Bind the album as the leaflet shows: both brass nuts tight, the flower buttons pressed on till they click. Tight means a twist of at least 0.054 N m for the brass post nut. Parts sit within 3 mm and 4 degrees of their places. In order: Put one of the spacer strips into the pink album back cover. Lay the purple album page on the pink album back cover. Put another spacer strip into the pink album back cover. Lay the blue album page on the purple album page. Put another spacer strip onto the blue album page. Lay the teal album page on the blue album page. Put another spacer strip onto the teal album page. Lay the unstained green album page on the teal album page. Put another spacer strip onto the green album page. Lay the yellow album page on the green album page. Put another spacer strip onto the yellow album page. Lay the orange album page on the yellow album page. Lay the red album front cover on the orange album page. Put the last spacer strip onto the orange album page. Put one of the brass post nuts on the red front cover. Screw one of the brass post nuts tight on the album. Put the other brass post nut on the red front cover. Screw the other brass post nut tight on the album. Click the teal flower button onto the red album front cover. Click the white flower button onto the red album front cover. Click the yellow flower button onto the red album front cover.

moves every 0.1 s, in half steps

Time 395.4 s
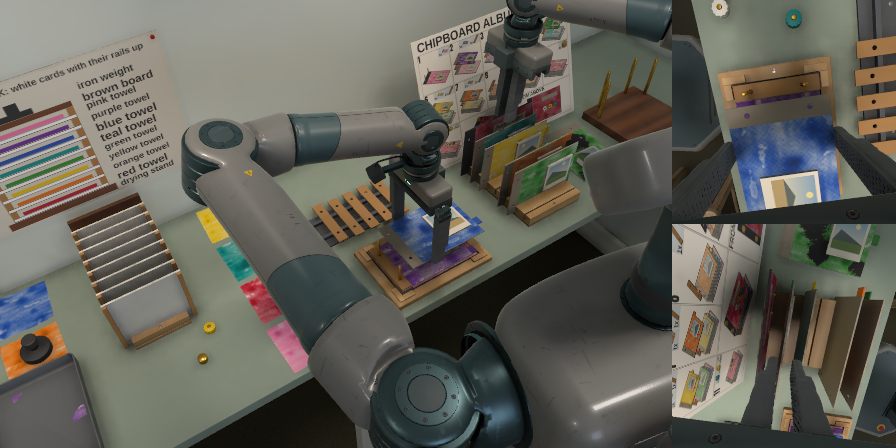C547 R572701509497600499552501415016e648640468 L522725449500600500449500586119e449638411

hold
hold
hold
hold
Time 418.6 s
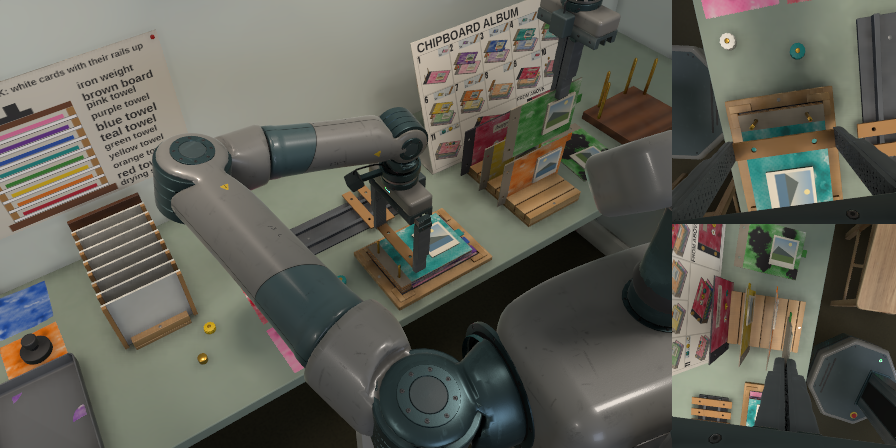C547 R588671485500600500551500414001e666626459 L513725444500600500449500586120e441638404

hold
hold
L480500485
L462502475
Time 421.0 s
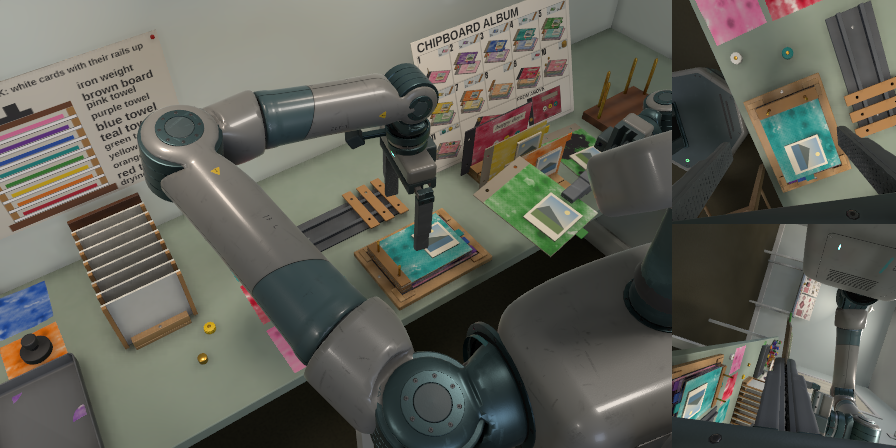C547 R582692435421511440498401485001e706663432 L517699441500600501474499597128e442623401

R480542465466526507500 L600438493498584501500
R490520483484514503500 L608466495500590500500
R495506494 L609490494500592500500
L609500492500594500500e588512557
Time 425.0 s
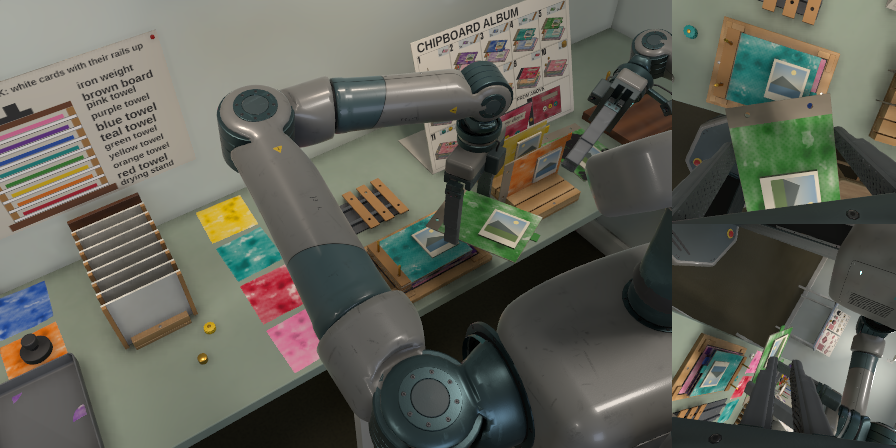C547 R588687454436536432496410456016e693655446 L544704442500600500556500583119e462630417

R476502592574446479500 L434538519500400500500
R475522595574446479500 L432538520500400500500
R475536599574446479500 L434540519500402500500
R474544602575446481500e392456552 L434542519502404499500
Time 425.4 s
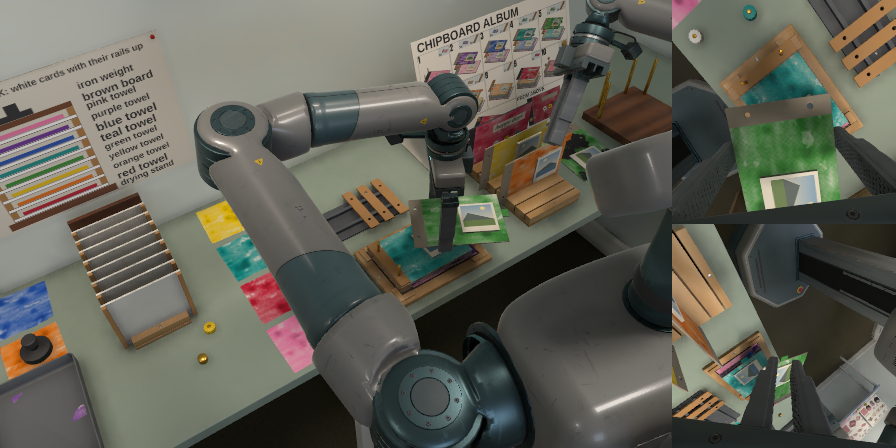C547 R585688471463571440508438422016e673647459 L532711446500600499498501600119e454634413

R475546604575446481500e404456540 L439546517503410501500
R474544607577446480500 L457556511501436502500
R474542607576446478500 L478562504500466500500
R474534602570450481500 L493544499500488500500
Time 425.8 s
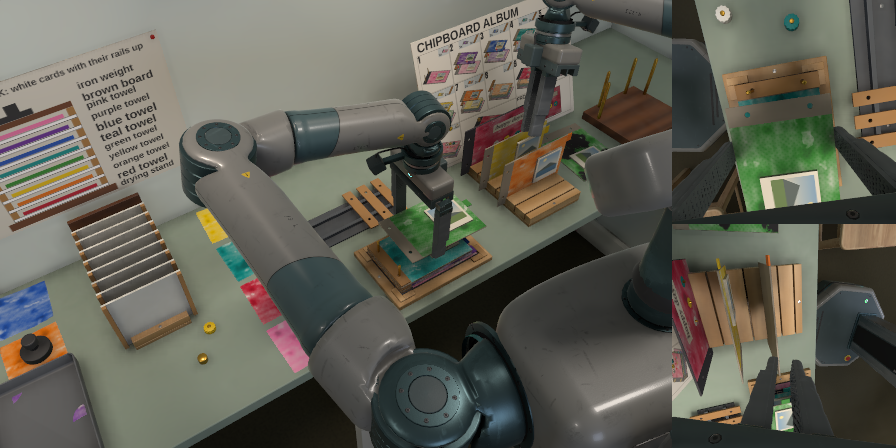C547 R580697492490596473534478409016e659640464 L523722449500600500450500587119e449639410

R476528586559458484500 L497520499
R484516556540472491500
R492506526
hold
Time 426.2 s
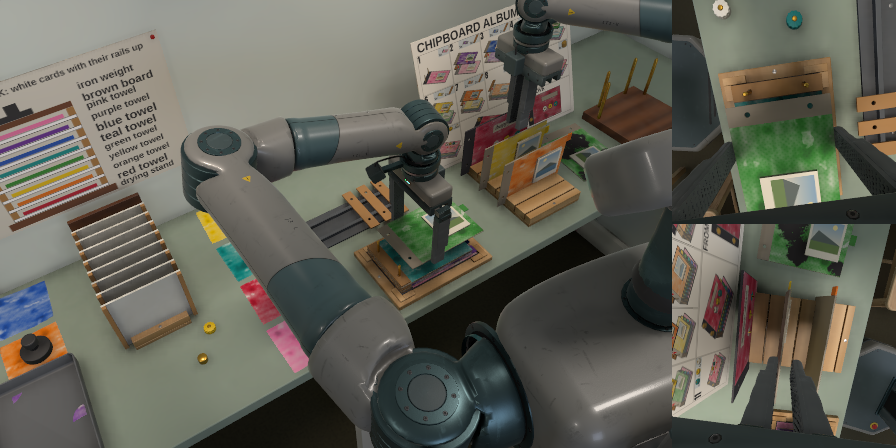C547 R577701503500600498551499414016e653638466 L522725449500600500449500586119e449641410

hold
hold
L480500485
L462500475e466494474
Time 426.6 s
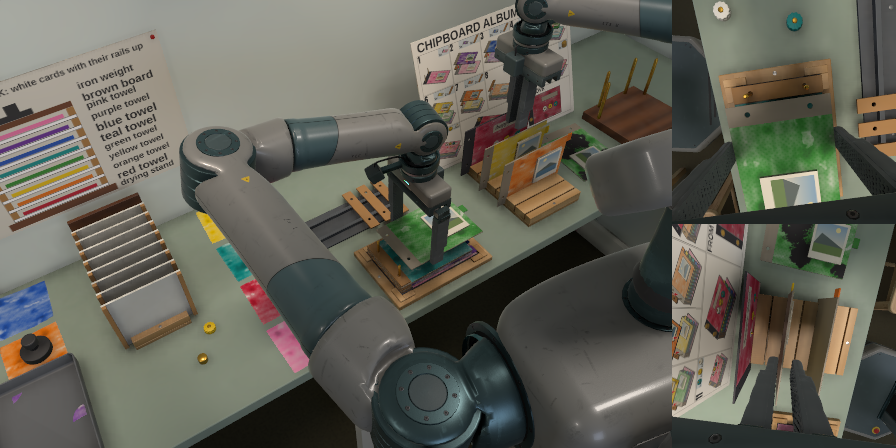C547 R577701504500600499551500414016e653638466 L521725448500600500449500586119e448641410

L465500476e469496477
L480502485
L495508494
L499514498
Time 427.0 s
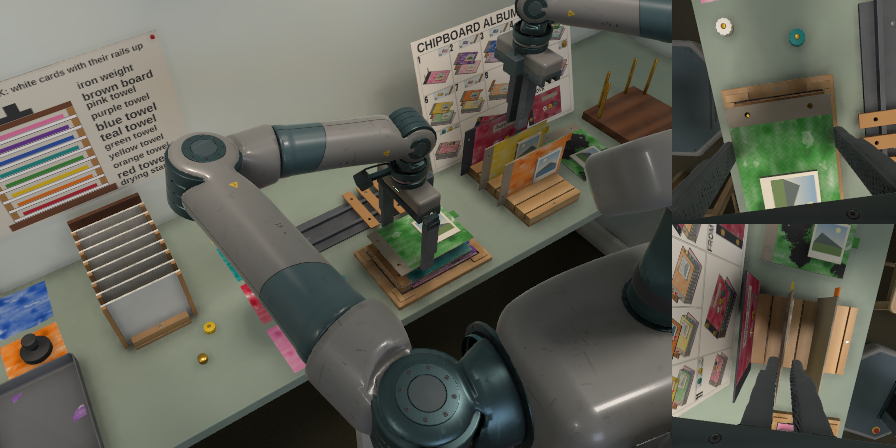C547 R577701504500600499551500414016e653638466 L517726446500600500449500586119e444640407

L502524499
L499532498
L499532498
L499526498
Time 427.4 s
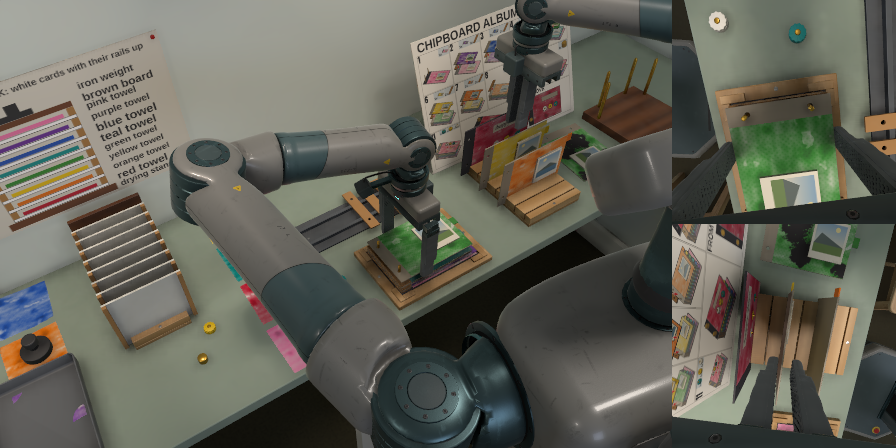C547 R577701504500600499551500414016e653638466 L517731446500600500449500586119e444643407

L501516497
L501506497502500499515
L499500498
hold
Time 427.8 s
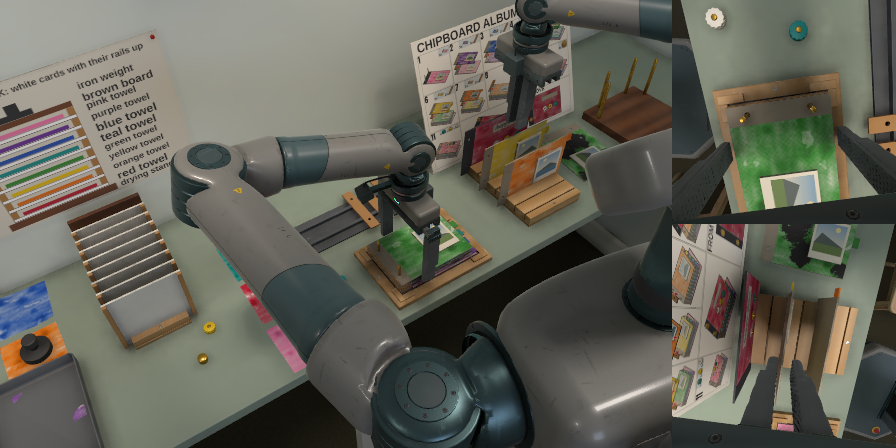C547 R577701504500600499551500414016e653638466 L517733446500600500449500586128e444645408

hold
L499492498
L501462497
L497430503
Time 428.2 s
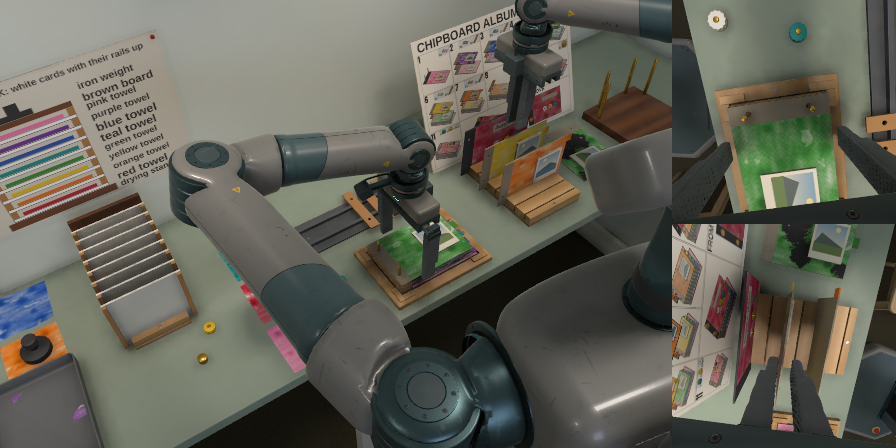C547 R577701504500600499551500414016e653638466 L517730446500600500449500586128e444644407

L479422532
L459442565
L439480598e507500506
L430514616e516518515
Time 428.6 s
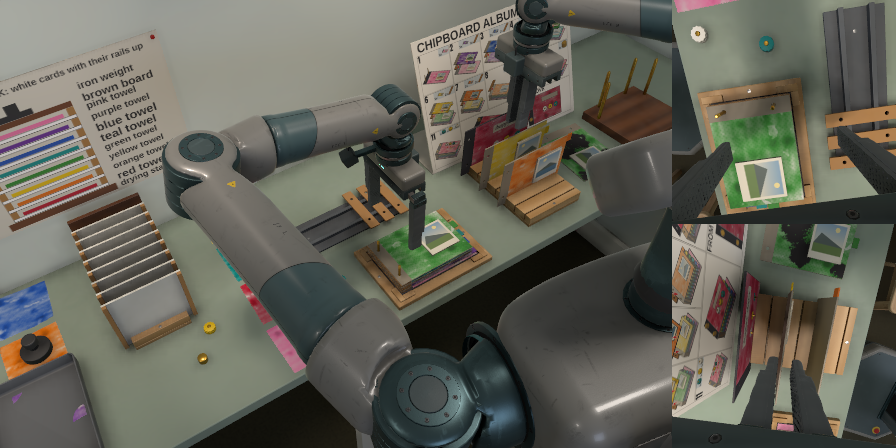C547 R577701504500600500551500414016e653638466 L510721458500600500449500586128e443639406

L424538623
L427548619
L437554602
L451556580
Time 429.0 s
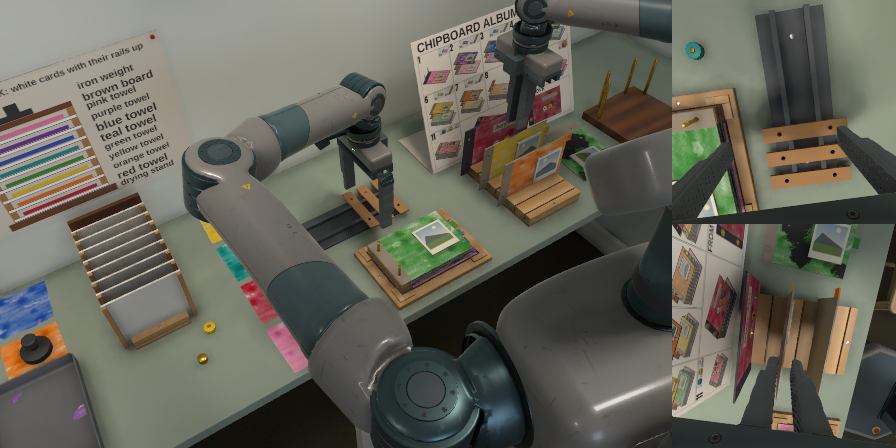C547 R577701504500600499551500414016e653638466 L498730479501600499449501586128e448645410

L469540547
hold
hold
L499500498
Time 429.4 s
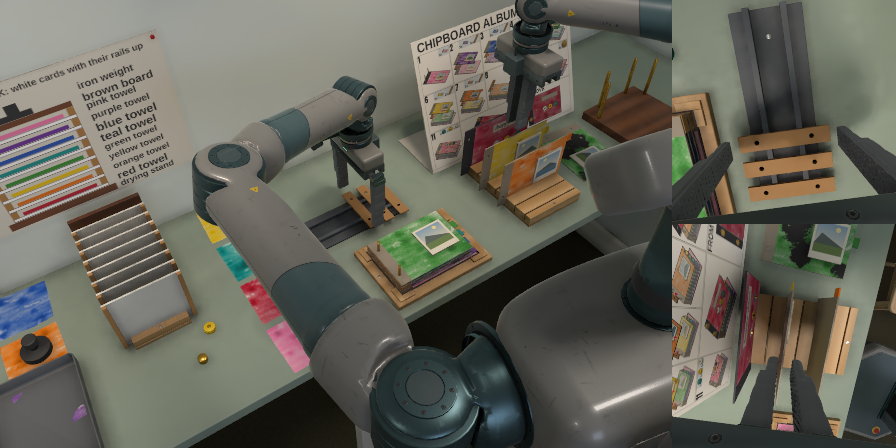C547 R577701504500600499551500414016e653638466 L495734483500600500449500586128e450649412

hold
R505502502 L499502498
R533518518 L499512498
R561536536 L501522497
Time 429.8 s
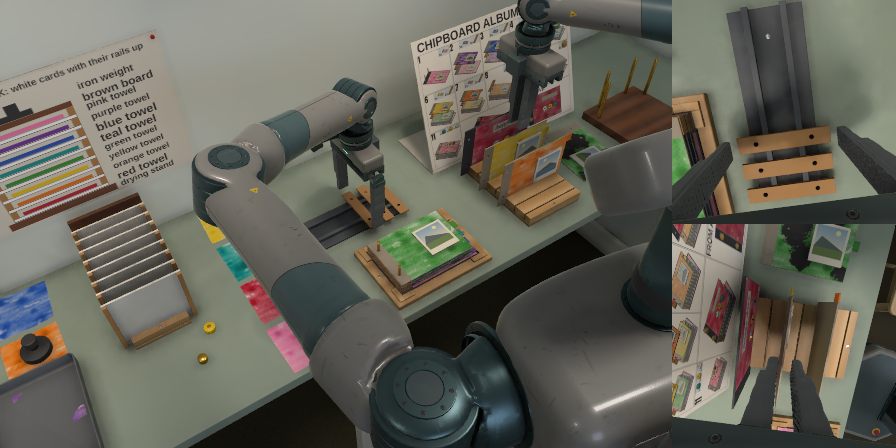C547 R580703505500600499551499414016e654639466 L495735483500600500449500586128e450650412

R557552533 L501524497
R533556518 L502520499
R508548503502498499500 L499512498
R499530498
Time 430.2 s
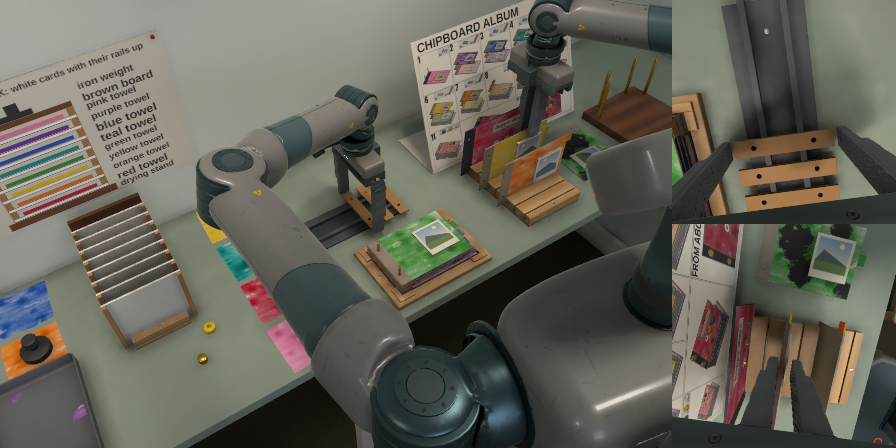C547 R585712509500600499551499414016e658644465 L496739483500600500449500586128e450652412

R498516496 L498502496
R500504496500500500484 L499500498500500500484
hold
R499498498 L501498497
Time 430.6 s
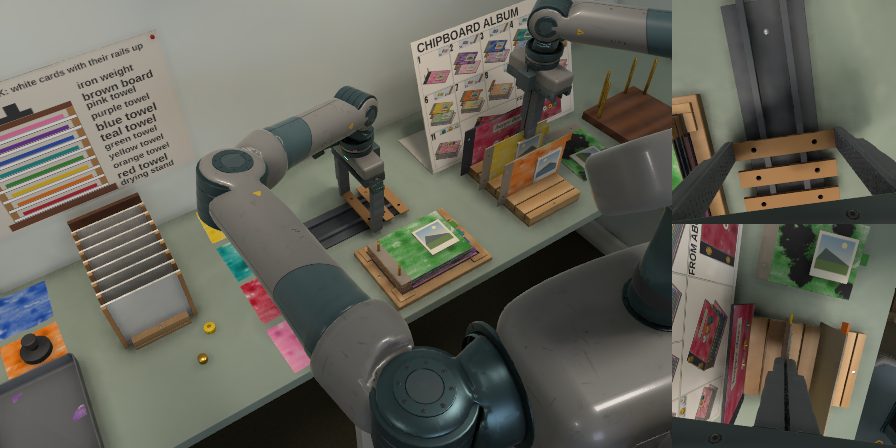C547 R585714509500600500551500414001e658645465 L495739483500600500449500586120e451652412

hold
hold
hold
R500492496 L499492498500500500504
R500462496 L499466498
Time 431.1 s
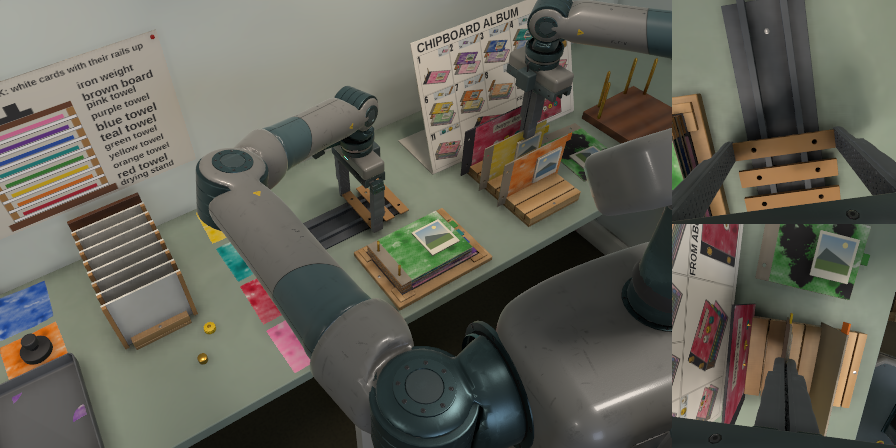C547 R585714509500600500551500414001e659645465 L495739483500600500449500586120e451652412

R497426495e487464501 L500432496
R489386490500500500500e482440499 L508402479
R477364484 L518392457
R468354479 L531418424
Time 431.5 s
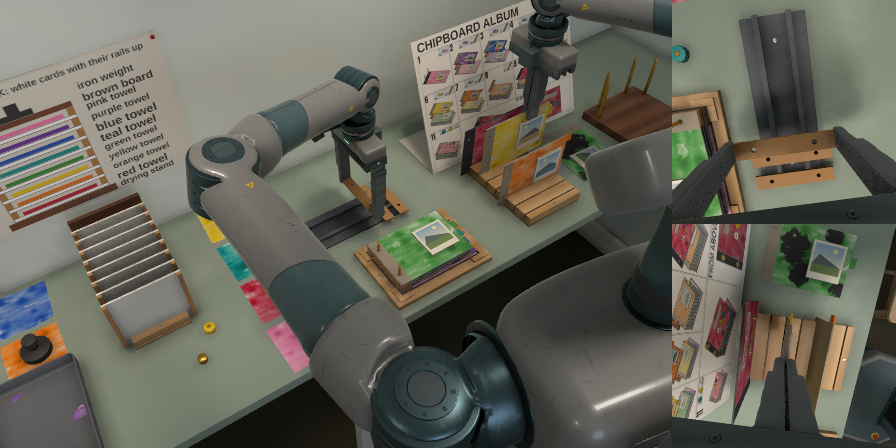C547 R584698508499600500551500414001e657636464 L497725480500600501449499586120e448644411

R462356475 L546452395e470460472
R463372477 L554484374
R469396481 L558494368
R481434487 L558500368
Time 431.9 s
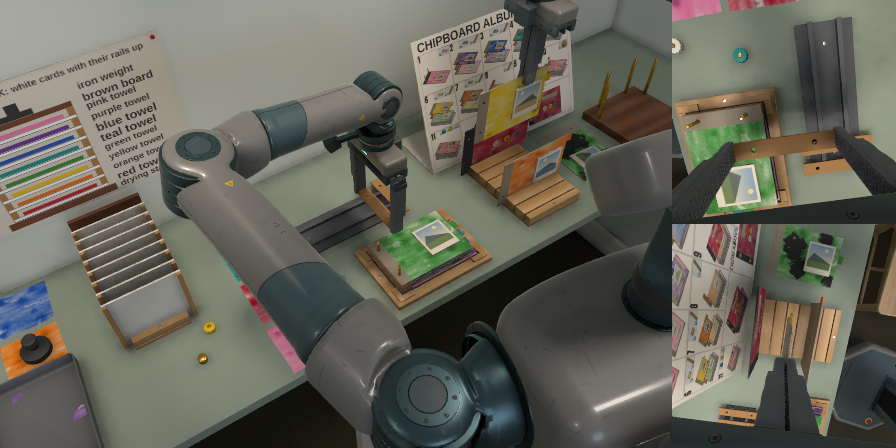C547 R578675505500600500551500414001e651625464 L505719461500600501449499586120e442638405

L554504378
L539522412
L523538450
L510536478
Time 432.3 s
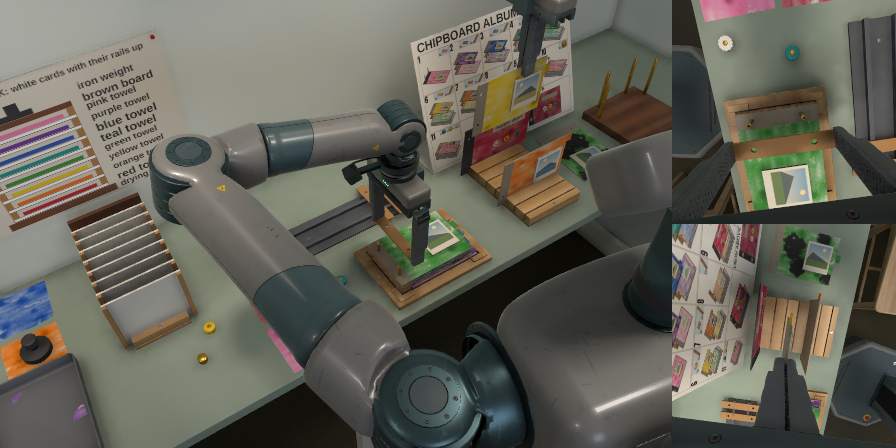C547 R577671504500600500551500414001e650623464 L513722445500600501449499586120e440639403

hold
hold
hold
hold
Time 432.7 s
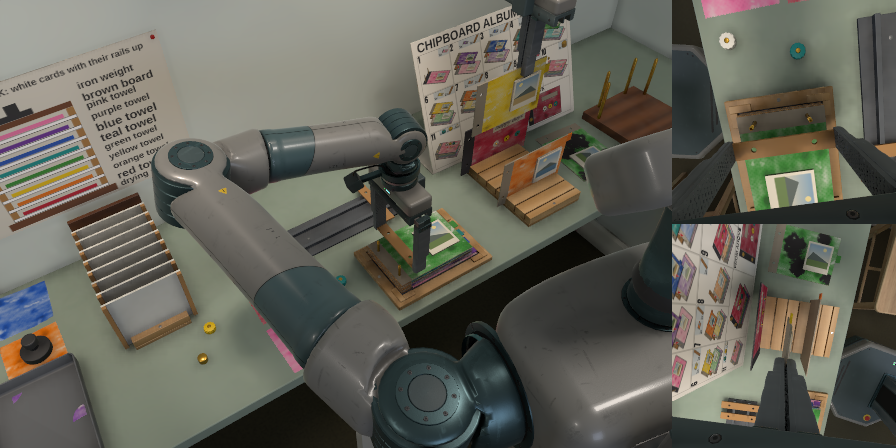C547 R577671504500600500551500414001e650623464 L513725444500600500449500586120e440640404

hold
hold
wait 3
L480500485e484496485
L462502475
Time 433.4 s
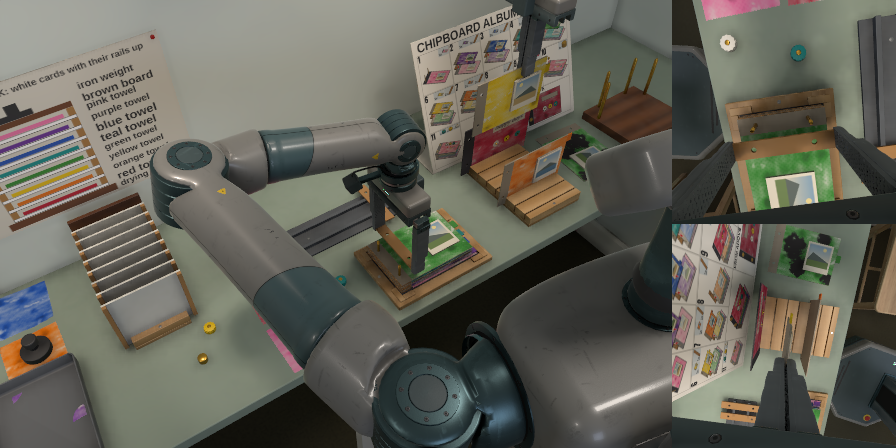C547 R577672504500600500551500414001e650623464 L512725443500600500449500586120e440640403

L463502477
R499496498 L480502485
L495508494
R504500494496502502500 L499514498
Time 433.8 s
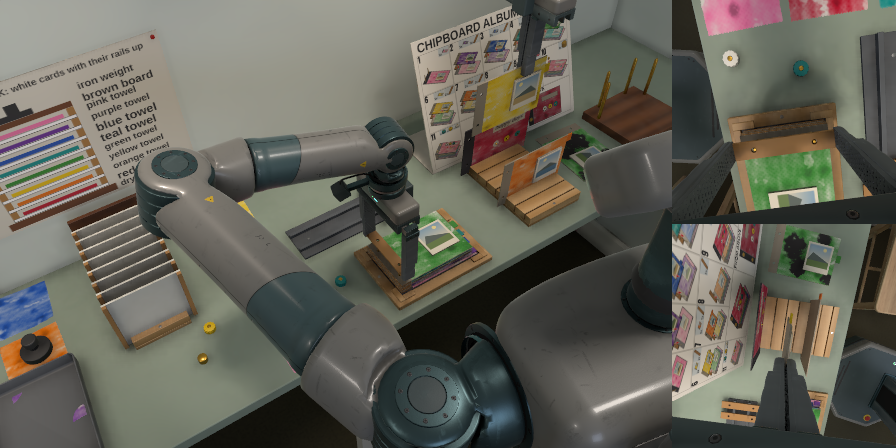C547 R577671504500600500551500414001e649624464 L508726441500600500449500586120e436640399

R508506465480514505500 L502522499
R512514431462528509500 L500530500
R516518400443542515500 L499530498
R518520386433548517500e560550492 L501524497
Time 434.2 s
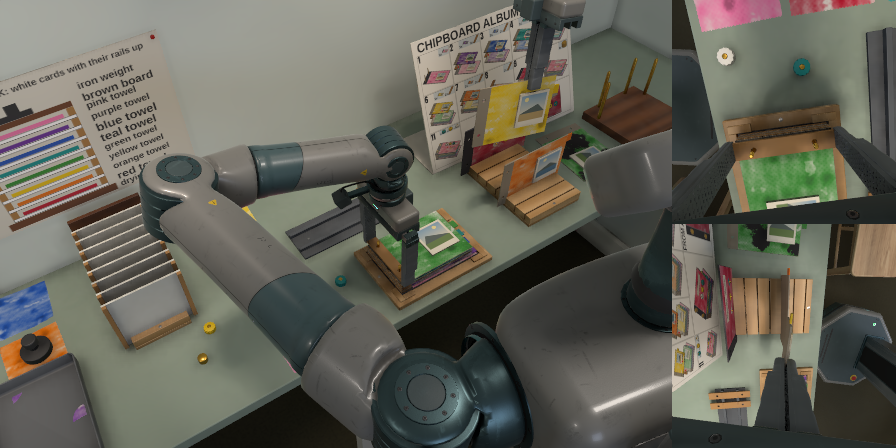C547 R578674495494598482539486409001e654627464 L508731441500600500449500586120e436643400

R521520378427552518500 L501514497
R520518376425554519500 L501506497500500500515
R518516377423554520500
R516514382423556520500 L501496497
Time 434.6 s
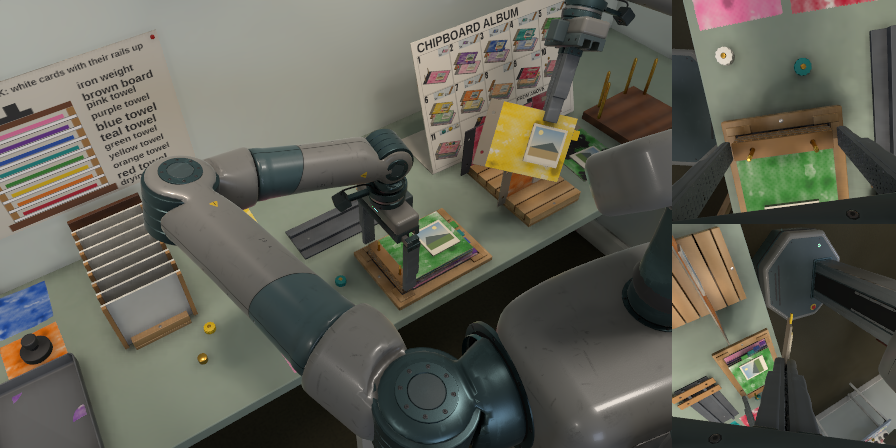C547 R582678472469577444512445417001e669639460 L508733441501600499449501586128e436644400

R513516384423554520500 L506466499503506501500
R509520386423554520500e618576431 L513428499503512501500
R504528388423554520500 L521390497500518500500
R496540392423556520500 L526368495500522500500e515420500
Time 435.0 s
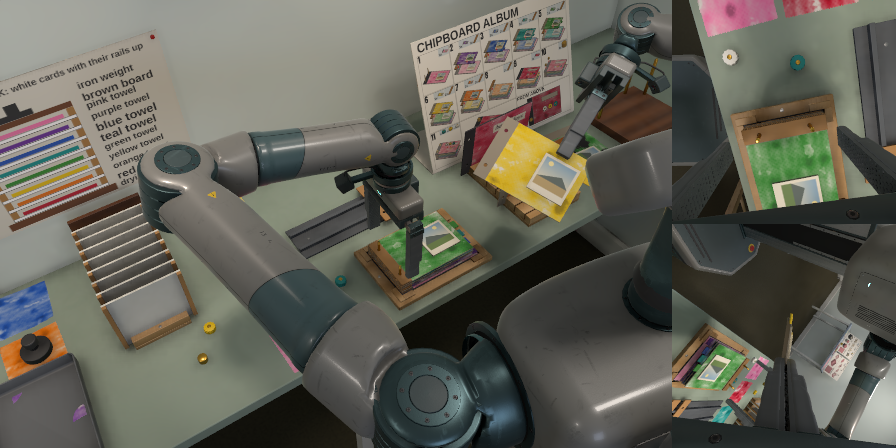C547 R584682454444547432498417444001e690652448 L510723441500600500454500589128e437639400

R487556394425554519500 L535358495500528500500e527418505
R480566399427554518500 L545362497500538500500e535420510
R479568411435548517500 L566382496498556501500
R481560430447540513500 L585408494500572500500
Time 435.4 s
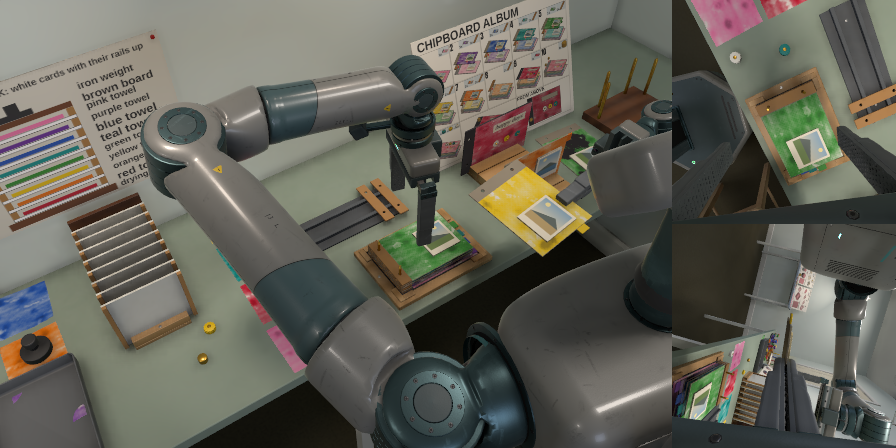C547 R581694435418508443498401489001e705664433 L520697440500600500481500598128e442624402

R488540455467524509500 L600442493500584500500
R494518478484512503500 L605470494500590500500
L608490495500592500500
L609500494500592500500e593510559
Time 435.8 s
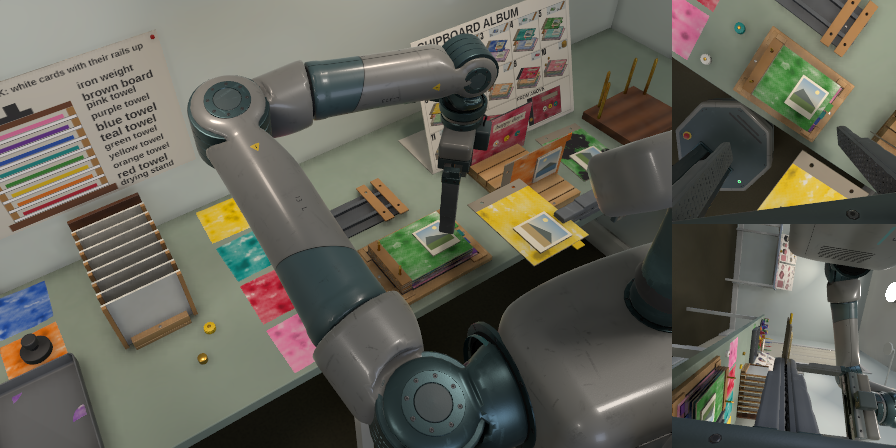C547 R580697432414500449500400501001e708667428 L539691440500600500535500594128e456622411

L609504494500592500500e596512555
L607506493500590500500
L598506493500582500500
L583504495502570499500
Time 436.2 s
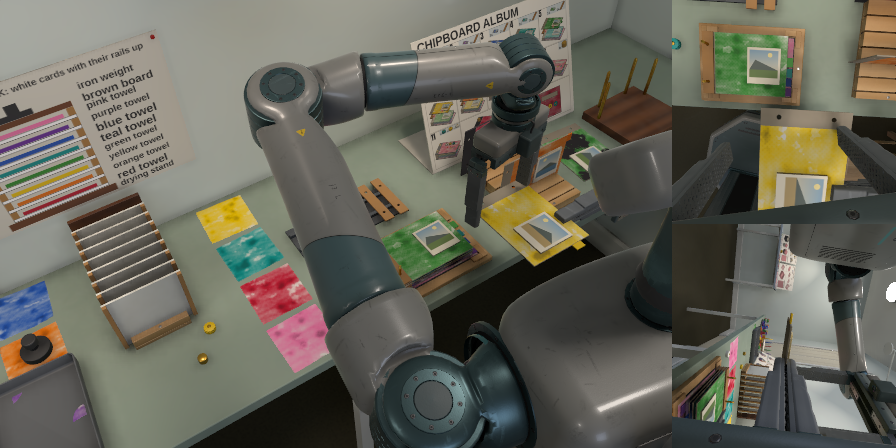C547 R580697432414500449500400500001e708667428 L555692439499600500574501567128e473624420

L553502495502546499500
L524500495
hold
hold
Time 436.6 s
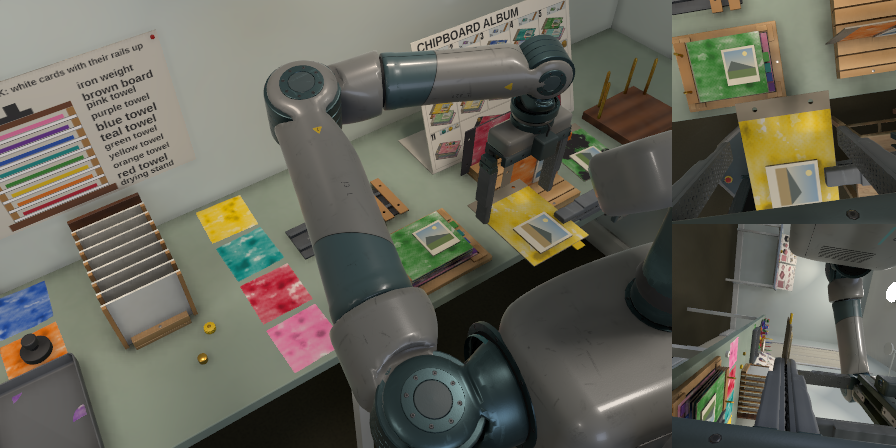C547 R580697432414500449500400500001e708667428 L562693439499600500586500551128e479625423

L499498498499500498500
hold
hold
L502510499
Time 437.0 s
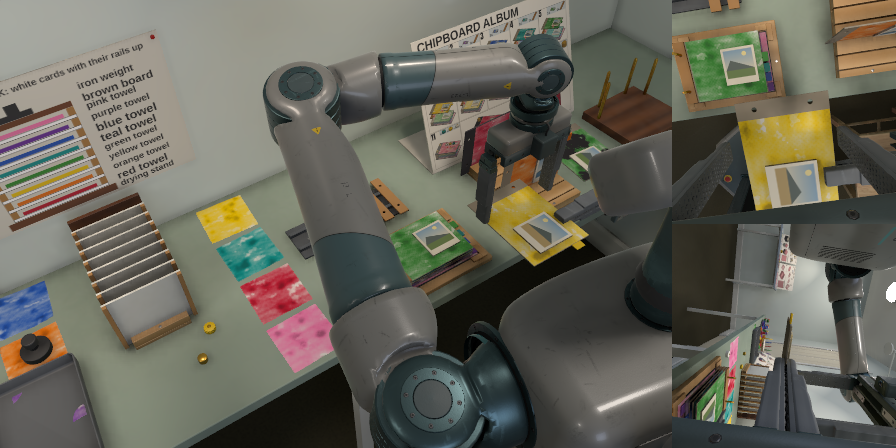C547 R580697432414500449500400500001e708667428 L562693439500600500586500551128e479626423

L503522503
L503530503
L503528501
L499520498
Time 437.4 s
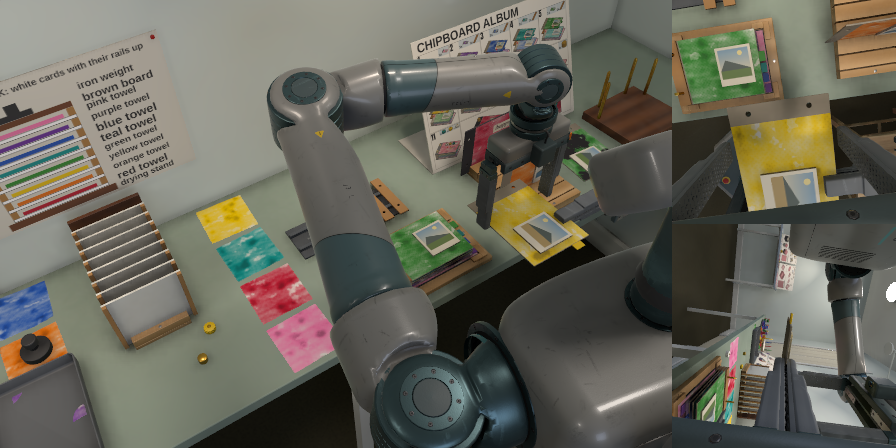C547 R580697432414500449500400500001e708667428 L563698440500600500586500551128e479629424

L498510496
hold
L498500496500500500484
hold
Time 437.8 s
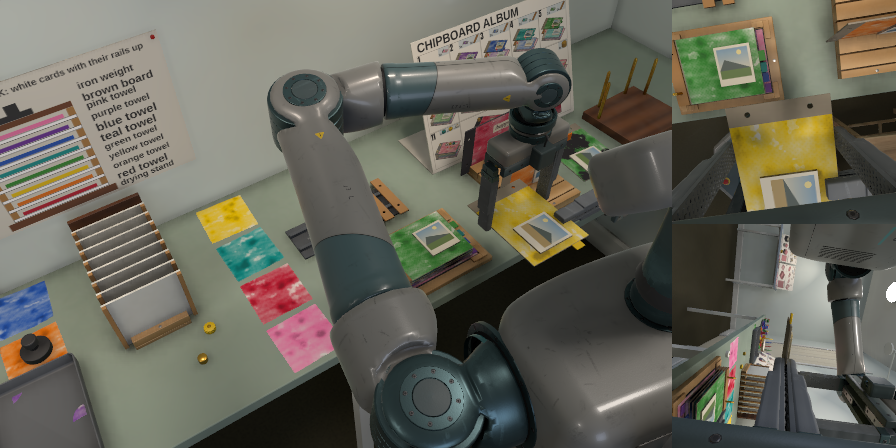C547 R580697432414500449500400500001e708667428 L563699440500600500586500551119e479630424

hold
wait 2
L499498498500500500504
R498498496500500500515
hold
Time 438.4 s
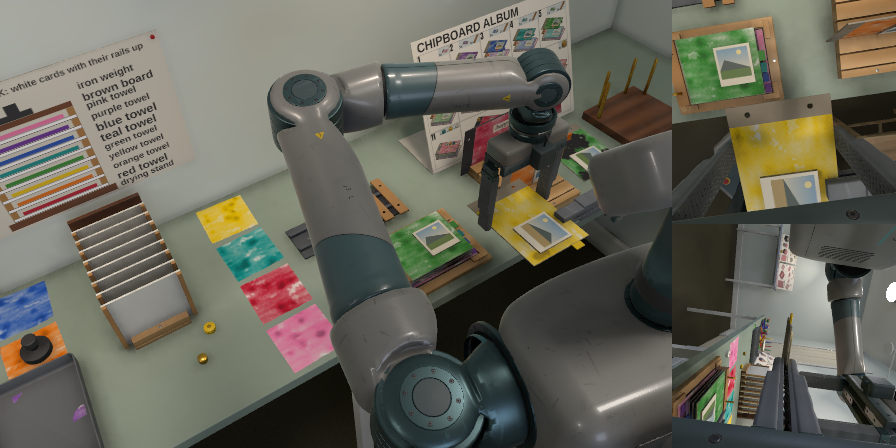C547 R580697432414500449500400501016e708667428 L563699440500600500586500551119e479630424

hold
hold
R503498501
R527498516
R553494535504498500500 L492498497
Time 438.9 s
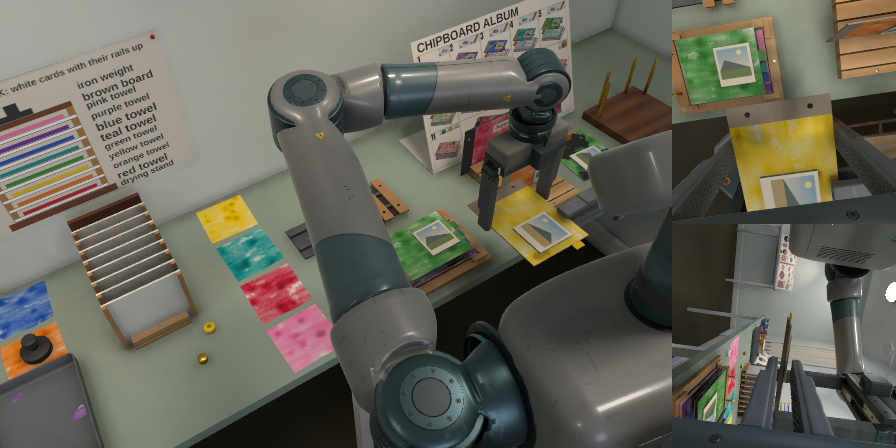C547 R582697433414500449500400501016e708667428 L563699440500600500586500551119e479630424

R564478554520486495500 L462500498500496500500
R557460566540472491500 L427504498500486500500
R530444570557458485500 L406516506500458500500
R505438568567450483500e428456588 L407528512500428500500e424508469
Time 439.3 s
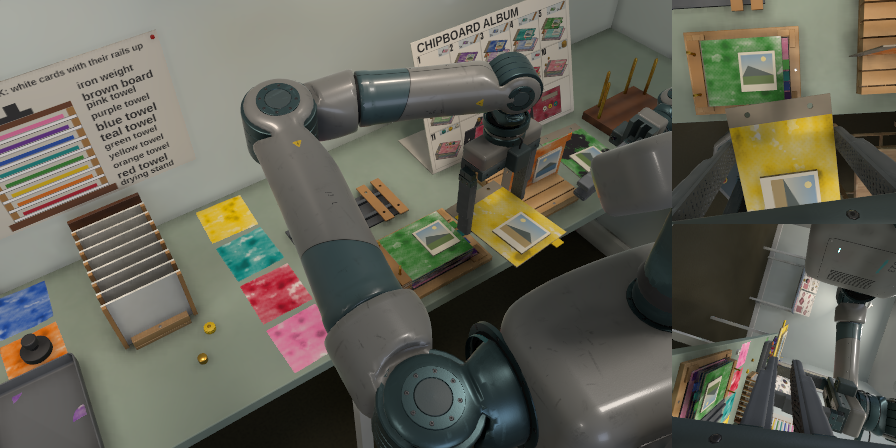C547 R591691445424518437496403476016e707663431 L551701441500600500578500563119e470631421

R491446566570448481500e412448600 L420536517500408500500e439508473
R487460568572446480500 L429538517500402500500e446506474
R488484569574446479500 L433538517500402500500e452516478
R488504574575446481500 L433538517500400500500e452520478
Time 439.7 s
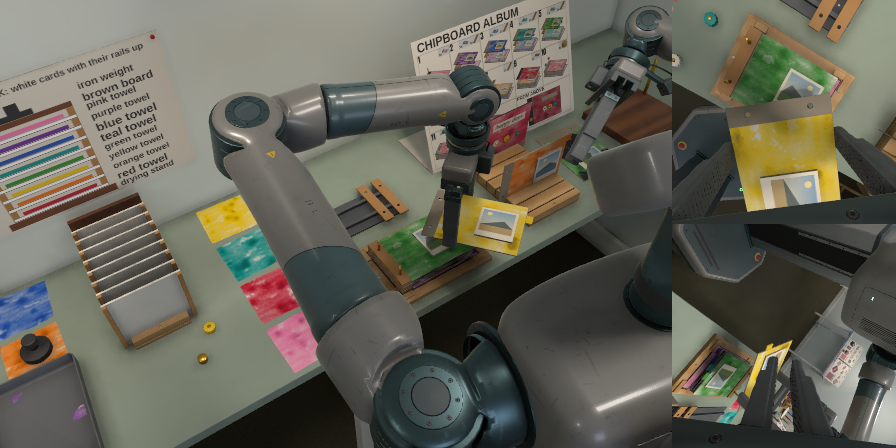C547 R590685456446550432499419441016e692653447 L540707444500600500536500593119e460632416

R487524577575446481500 L431540518500400500500e454520477
R486538579575446481500 L432540520501400502500
R487544583576446478500 L434542519501404502500
R488546585576446478500 L439546517501410502500
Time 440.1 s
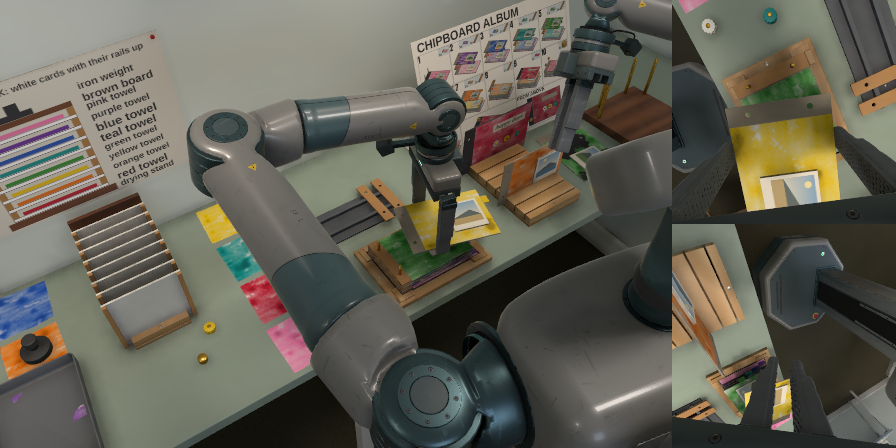C547 R588691470473581448516451414016e676646457 L528714448500600499476501597119e452635412

R487544587577446480500 L457556511502436499500
R485540586575448481500 L476560505502466499500
R485534582569452482500 L491544500
R484526571559458484500
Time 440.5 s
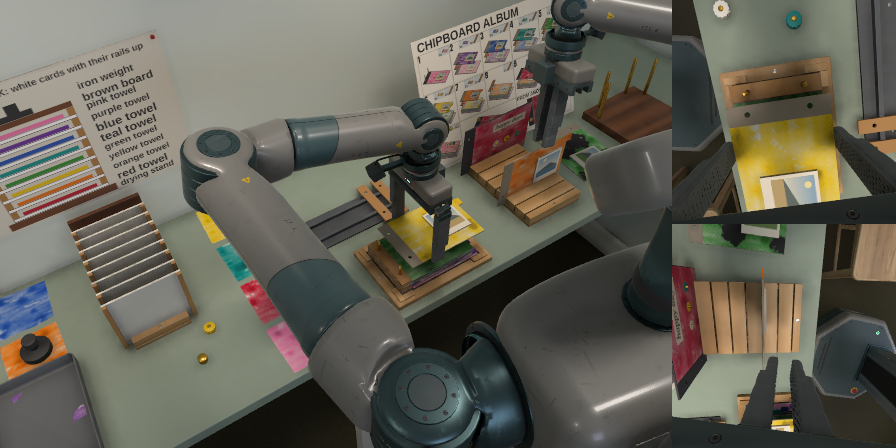C547 R586700487496599487543490410016e667642461 L522725449500600500449500586119e448641410

R489516547540472491500 L499504498
hold
hold
hold
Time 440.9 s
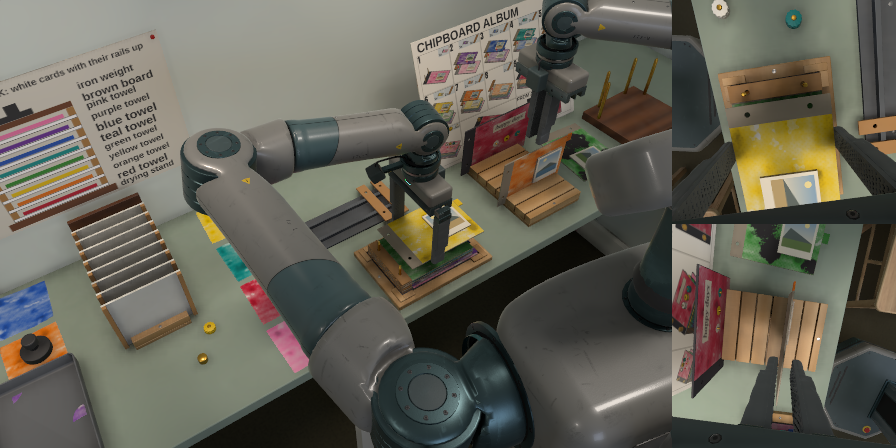C547 R585701491500600500551500414016e664641462 L522725449500600500450500586119e448642410

hold
L480498485
L464500475
L464500475
L480502485
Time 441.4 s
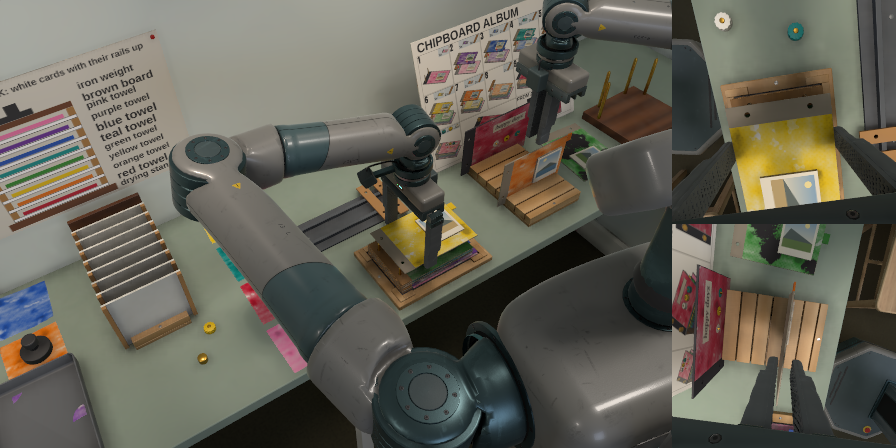C547 R585701491500600500551500414016e665641462 L518725446500600500450500586119e444642407

L495508494
L501514497
L501520497
L499524498
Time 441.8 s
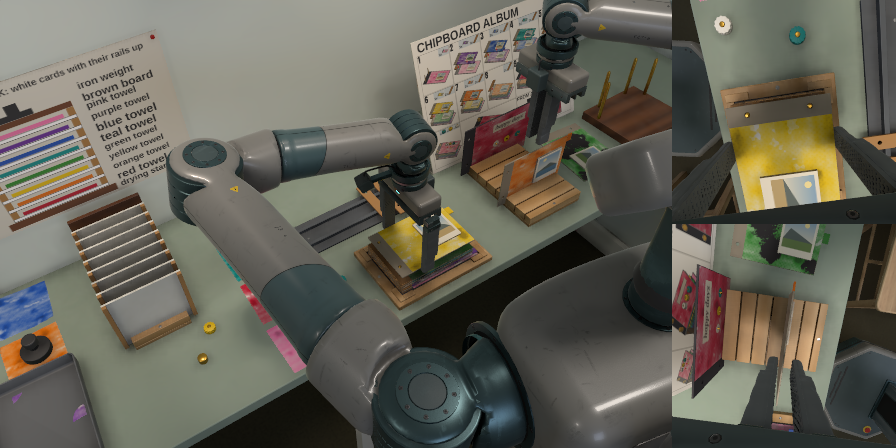C547 R585701491500600500551500414016e665641462 L518728446500600500450500586119e444643407

L499524498e504514505
L499520498e507508506
Le503504503
L499504498500498500514
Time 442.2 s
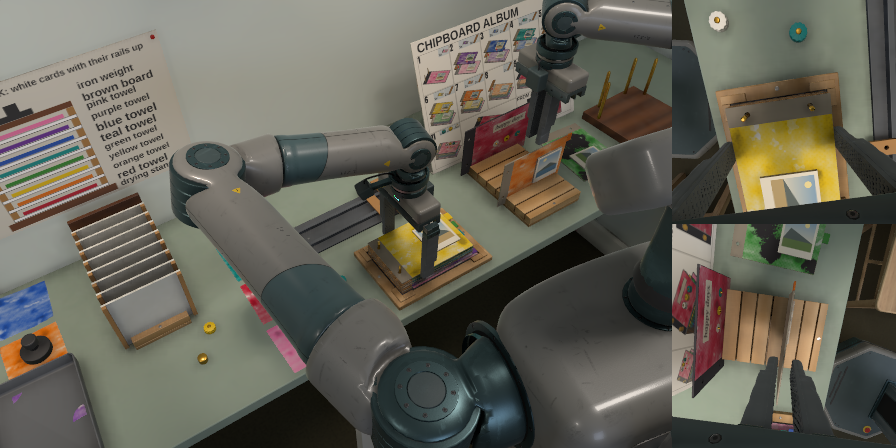C547 R584701491500600500551500414016e665641462 L517732446500600500450500586119e444645407

L499498498
hold
hold
L501492497
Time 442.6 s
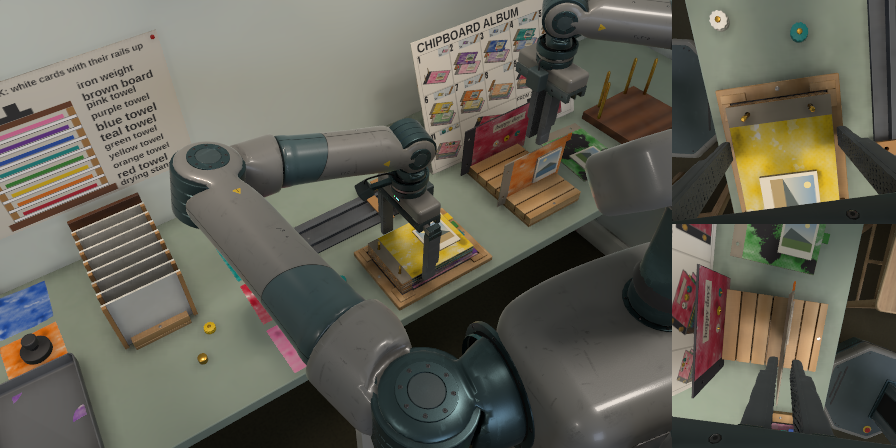C547 R584701491500600500551500414016e665641462 L517731446500600500449500586128e444645407

L499462498
L498432505
L485430540
L471454580
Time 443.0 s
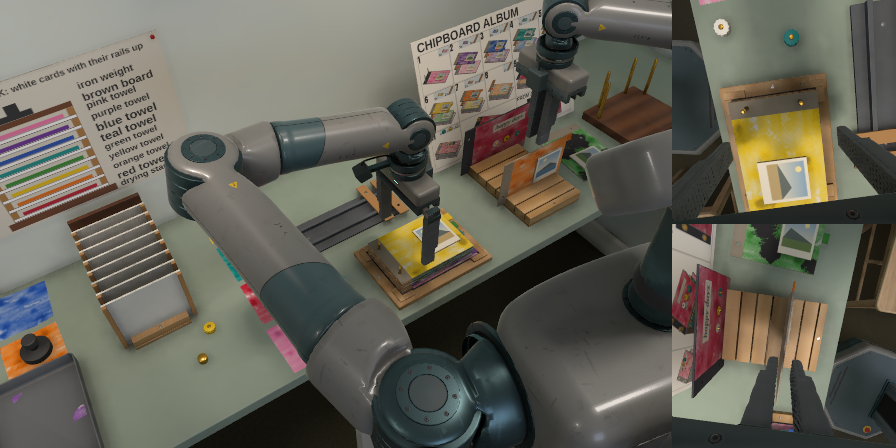C547 R585701491500600500551500414016e665641462 L516722450500600500449500586128e444640407

L459490616
L455520633
L453540636e549538539
L454548634e557542542
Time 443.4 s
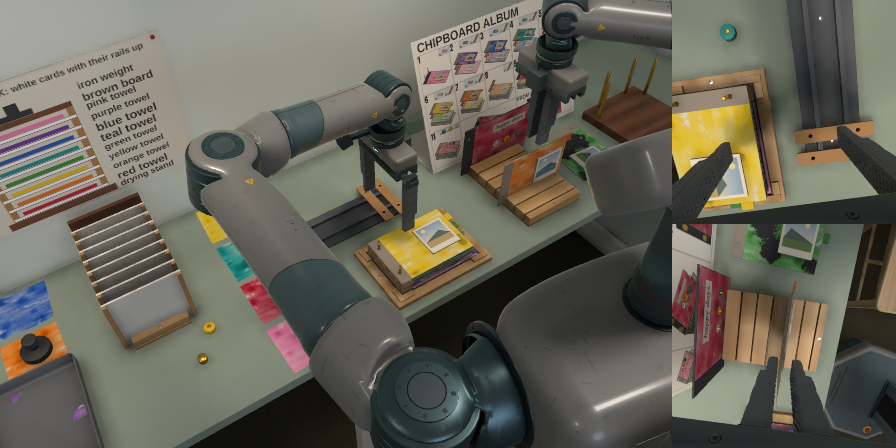C547 R584701491500600500551500414016e664641462 L509725473501600498449502586128e449643411

L460554613e554544537
Re498496501 L468554588
L480540551
L489520523
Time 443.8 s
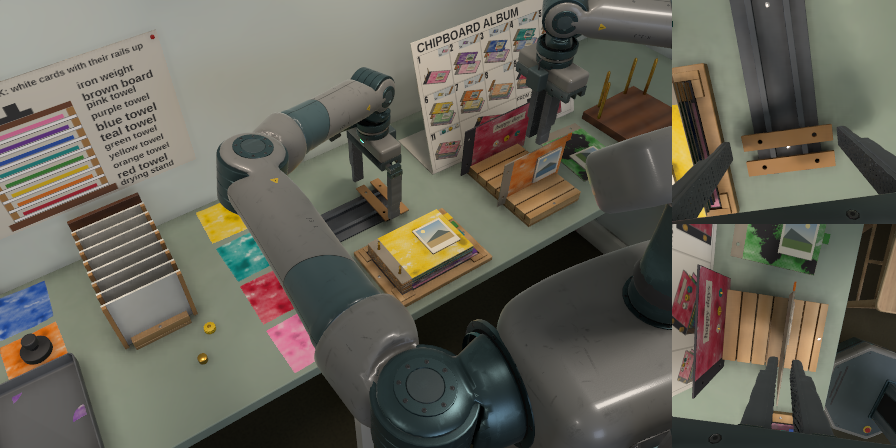C547 R584701491500600500551500414016e665640462 L504733487501600498449502586128e458650417

hold
hold
hold
R533518518 L499510498
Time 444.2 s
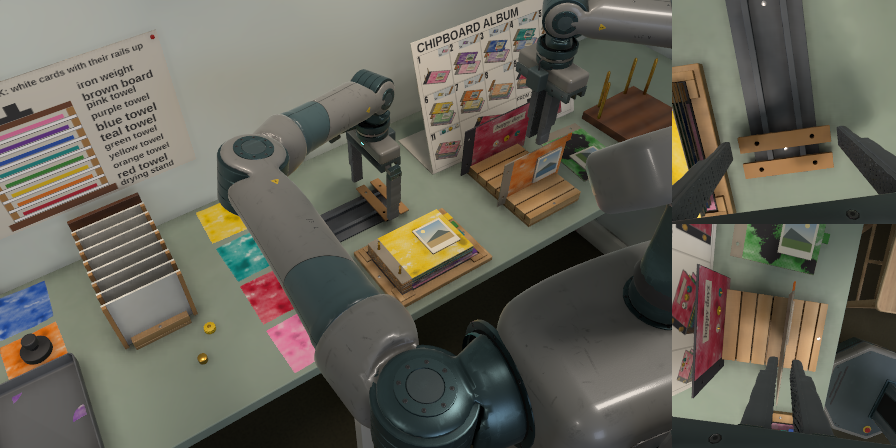C547 R585701491500600500551500414016e665640462 L503734488500600500449501586128e458650417

R561538536 L499520498
R560554534 L501526497
R534556517 L502522499
R508546503
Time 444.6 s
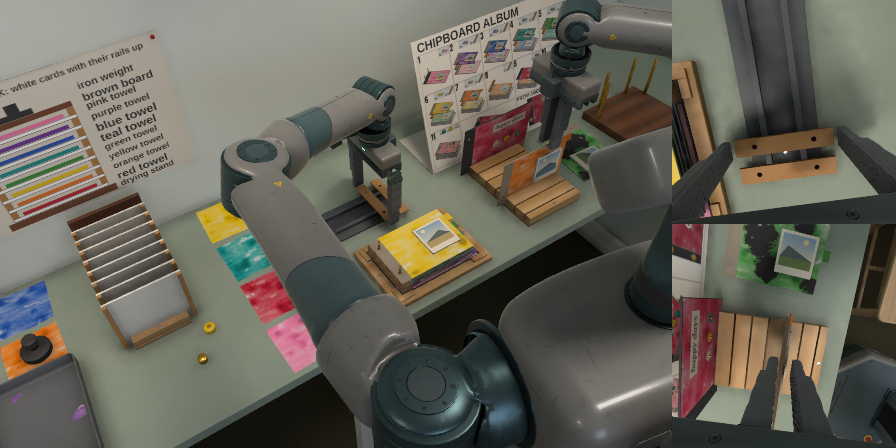C547 R593711496499600499551500414016e670645460 L504738488500600500449500586128e458652417

R499532498 L497506497
hold
R498504496502500499484 L498500496500502500484
hold
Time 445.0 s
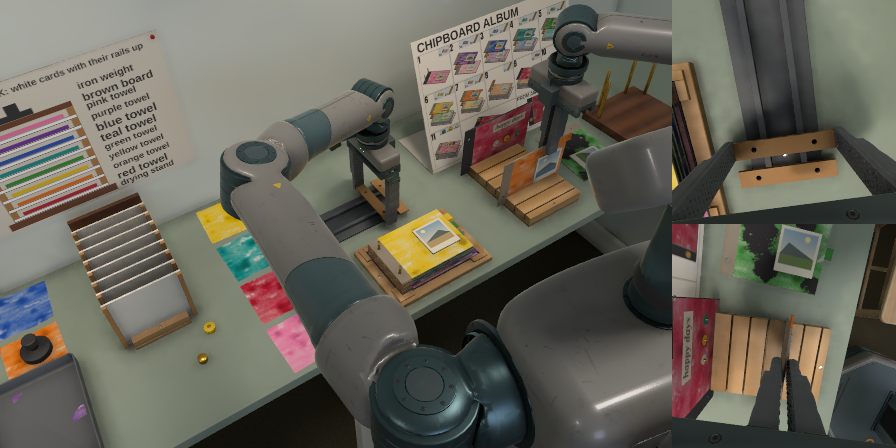C547 R593714496500600500551500414008e670647460 L503739488500600500449500586120e458653417

R499498498 L501498497
hold
hold
L499498498502500499504
R500492496 L499492498
